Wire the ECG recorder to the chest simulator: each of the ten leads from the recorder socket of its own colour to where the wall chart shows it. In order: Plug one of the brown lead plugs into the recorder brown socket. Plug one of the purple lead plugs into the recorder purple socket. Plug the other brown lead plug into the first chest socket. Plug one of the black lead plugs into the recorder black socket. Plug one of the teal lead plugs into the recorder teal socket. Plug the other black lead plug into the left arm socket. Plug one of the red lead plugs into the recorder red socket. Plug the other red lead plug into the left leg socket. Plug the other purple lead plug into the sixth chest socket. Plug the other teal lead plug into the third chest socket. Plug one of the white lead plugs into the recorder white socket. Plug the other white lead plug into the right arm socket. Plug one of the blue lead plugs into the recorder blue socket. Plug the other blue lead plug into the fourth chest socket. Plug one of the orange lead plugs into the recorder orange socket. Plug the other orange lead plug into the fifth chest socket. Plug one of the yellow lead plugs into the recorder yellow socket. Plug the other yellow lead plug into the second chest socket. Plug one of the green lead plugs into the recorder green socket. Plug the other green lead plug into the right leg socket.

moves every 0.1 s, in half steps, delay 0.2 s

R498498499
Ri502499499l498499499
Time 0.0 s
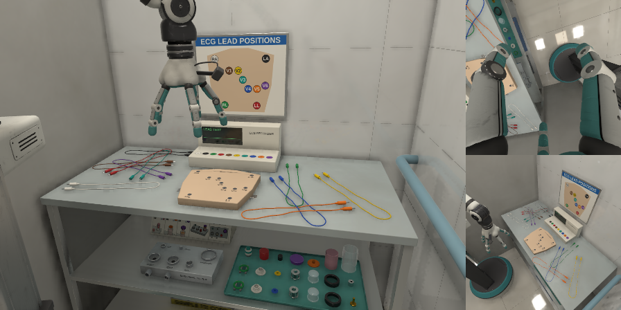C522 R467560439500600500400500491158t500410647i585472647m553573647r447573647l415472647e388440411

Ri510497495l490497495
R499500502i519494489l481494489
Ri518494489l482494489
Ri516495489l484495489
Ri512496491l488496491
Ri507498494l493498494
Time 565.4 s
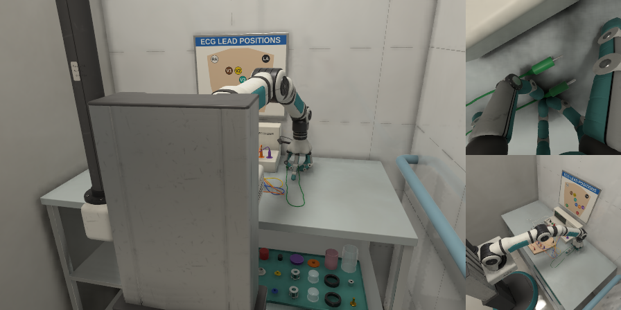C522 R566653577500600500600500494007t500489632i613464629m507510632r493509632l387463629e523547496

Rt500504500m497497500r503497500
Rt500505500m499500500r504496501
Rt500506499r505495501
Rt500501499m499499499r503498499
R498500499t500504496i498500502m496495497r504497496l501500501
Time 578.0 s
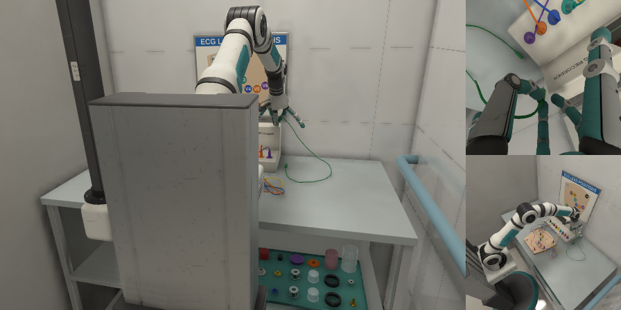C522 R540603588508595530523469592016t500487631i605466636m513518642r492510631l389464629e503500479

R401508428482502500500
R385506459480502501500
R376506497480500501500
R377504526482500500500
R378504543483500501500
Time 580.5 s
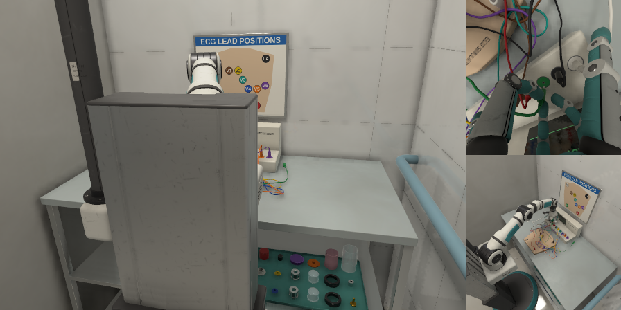C522 R472629600506600499524500597016t500487631i605466636m513518642r492510631l389464629e475536503

hold
R499504492
R496510489
R498508490
R500504494
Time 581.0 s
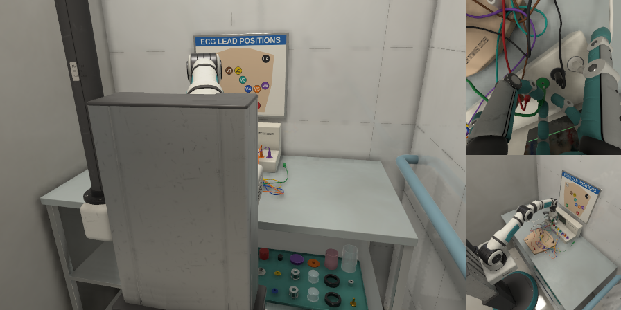C522 R471631599506600498524500597016t500487631i605466636m513518642r492510631l389464629e475535503

R503504497
R501506498
R501506498
R501506496
R501504496
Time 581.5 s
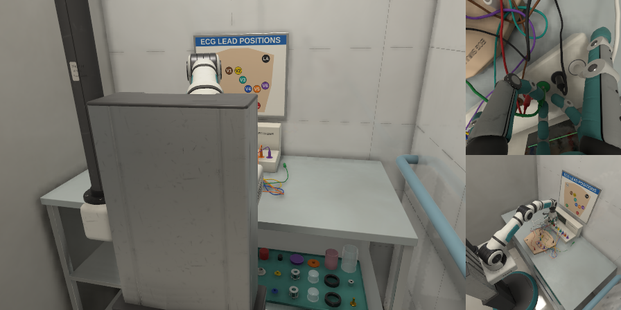C522 R471633599506600499524500597016t500487631i605466636m513518642r492510631l389464629e475536503

hold
hold
R500496497
R500490497
R501484498
R504482498
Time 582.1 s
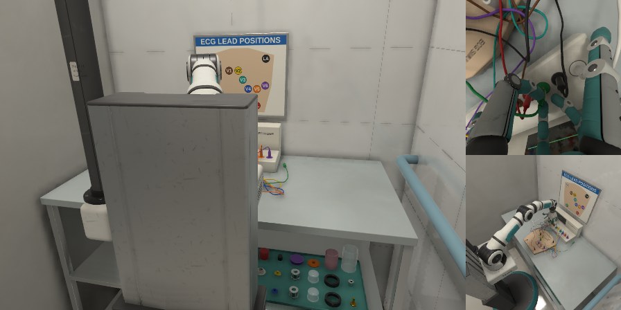C522 R471633599506600498524500597016t500487631i605466636m513518642r492510631l389464629e475536503

R503482500
R501484498
hold
R501494498
R501496498
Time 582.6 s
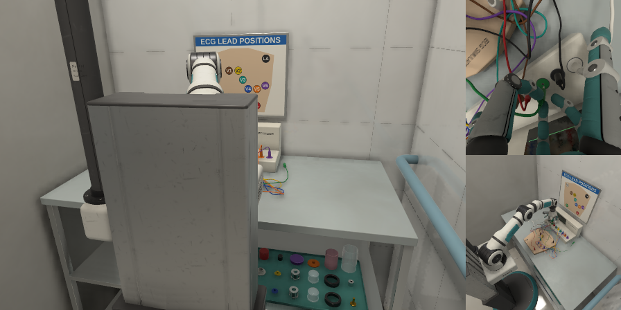C522 R471629599506600499524500597016t500487630i605466636m513518642r492510631l389464629e475535503

hold
hold
R498500496
R495504493
R497508492
R498508493
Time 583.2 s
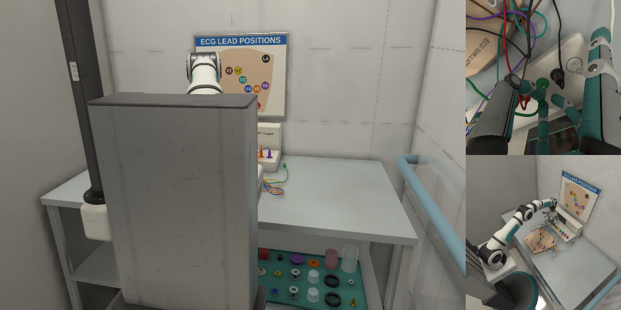C522 R471629599506600499524500597016t500487630i605466636m513518642r492510631l389464629e475535503

R498506496
R500506497
R503506497
R503506497
R503506497
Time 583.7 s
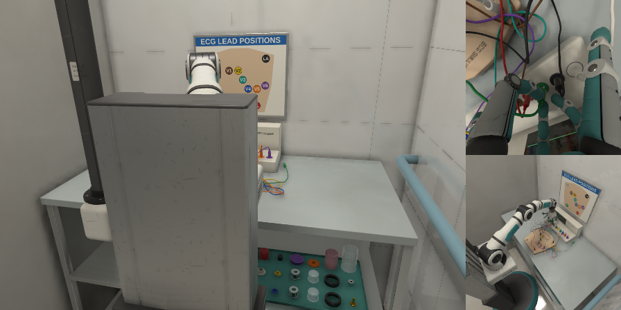C522 R470632599506600499524500597016t500487630i605466636m513518642r492510631l389464629e474535503

R503508497
R503508497
hold
R501504496
hold
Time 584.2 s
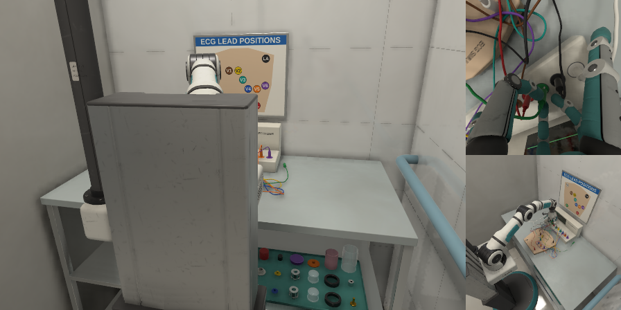C522 R470633599506600499524500597015t500487630i605466636m513518642r493510630l389464629e474536503

hold
R500498497
R501492498
R501486498
R501482498
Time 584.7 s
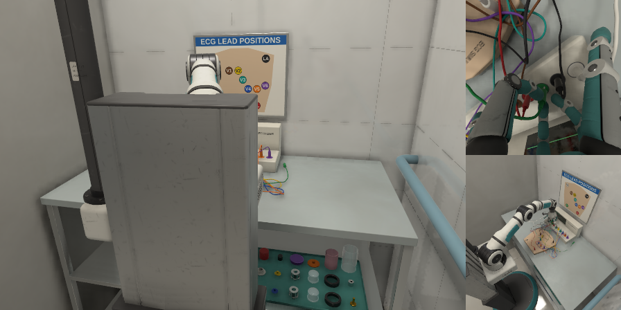C522 R470632599506600499524500597016t500487630i605466636m513518642r493510630l389464629e474536503

R501482498
R503484497
hold
R503494497
hold
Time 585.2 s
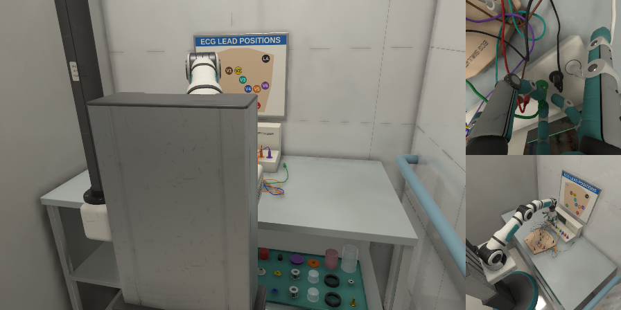C522 R470629599506600499524500597015t500487630i605466636m513518642r493510630l389464629e474534503

hold
R504502495
R505504494
R509506492
R509506492
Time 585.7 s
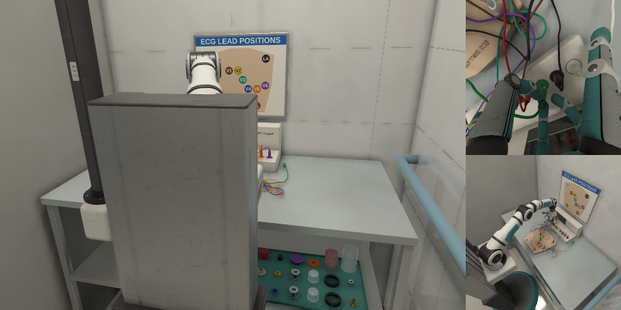C522 R471630599506600498524500597015t500487630i605466636m513518642r493510630l389464629e475534503

R507506495
R504504495
R501506496
R501504496
R500506497
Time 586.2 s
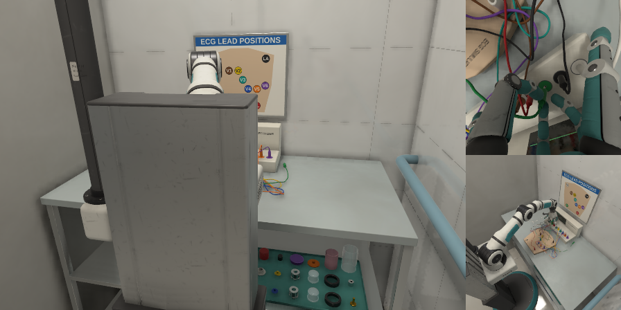C522 R472632598506600499524500597015t500487630i605466636m513518642r493510630l389464629e475534503

R501504498
R501504498
hold
hold
R501496496
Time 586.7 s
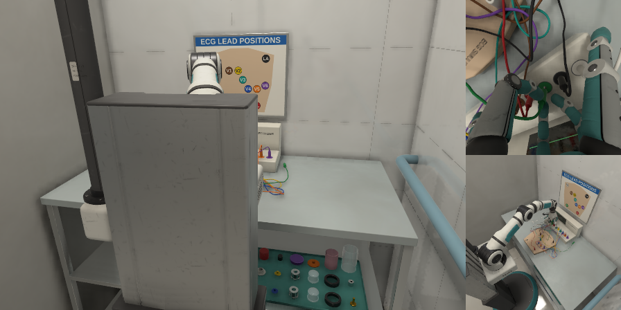C522 R472633598506600499524500597015t500487630i605466636m513518642r493510630l389464629e475535503

R500490497
R501486498
R501482498
R501482498
R501484498
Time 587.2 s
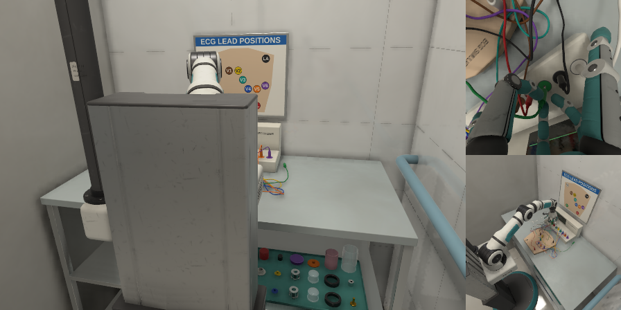C522 R472631598506600499524500597015t500487630i605466636m513518642r493510630l389464629e475534503

R501490498
hold
hold
R504504498
R504512498
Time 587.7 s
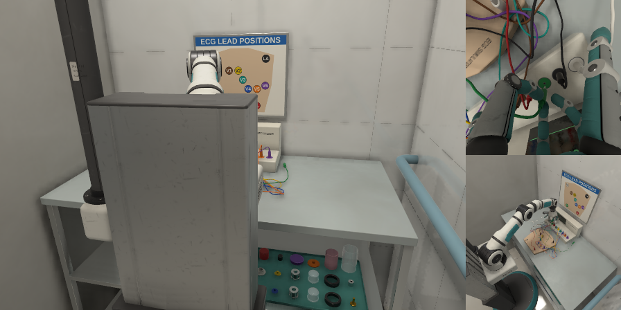C522 R472629599506600498524500597015t500487630i605466636m513518642r493510630l389464629e475534503

R504514498
R503508497
R503504497
R501506496
R500506497
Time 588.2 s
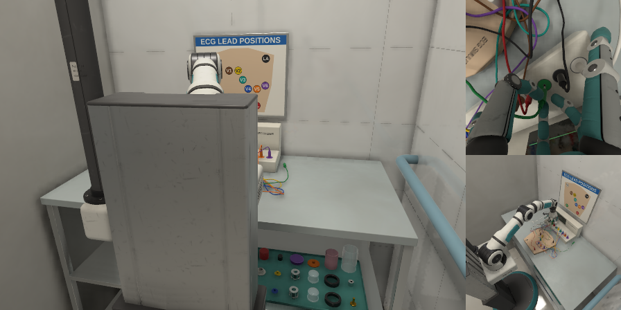C522 R472632599506600499524500597015t500487630i605466636m513518642r493510630l389464629e475535503

R500506497
R501502498
hold
hold
R500500497502500504500
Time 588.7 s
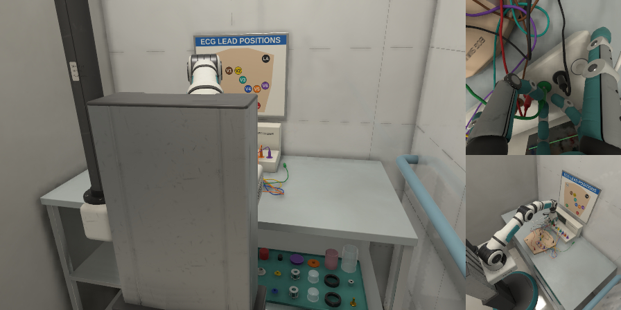C522 R472633599506600498524500597015t500487630i605466636m513518642r493510630l389464629e475537504

R498502499503500505500
R500502500502500507500
R498502499502500507500
R498504499
R500506500502500504500
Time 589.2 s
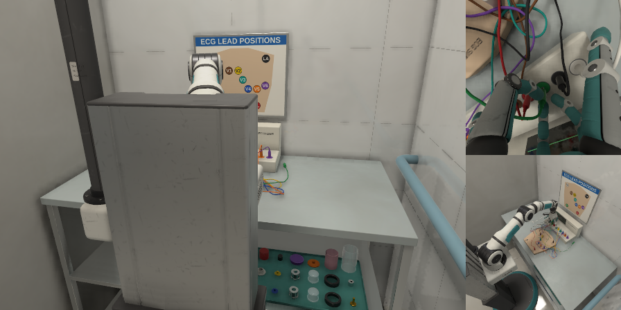C522 R471634599501600500524500597016t500487630i605466636m513518642r493510630l389464629e476536503

hold
hold
hold
R503500497t500495503i504499496m498497492r497504503l498500500
R504498495t500493503r496506503
